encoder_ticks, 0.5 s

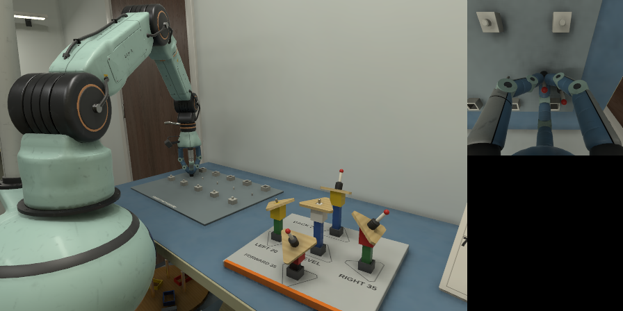R joints -35 52 80 -3 45 -23, 482 344 34, -1 0 -100, 50 86 -1, 2, tips 0 -11 147, 7 3 147, -7 3 147. Torso joints 322. Base. Camera -153 -591 348, 66 72 -23, 73 -68 -4
1648,2636,2962,2013,2562,1791,2,0,-11,147,7,3,147,-7,3,147,322,0,0,2048

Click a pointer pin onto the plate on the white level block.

1666,2560,3022,2015,2577,1771,0,0,-9,147,6,5,145,-6,5,146,322,0,0,2048
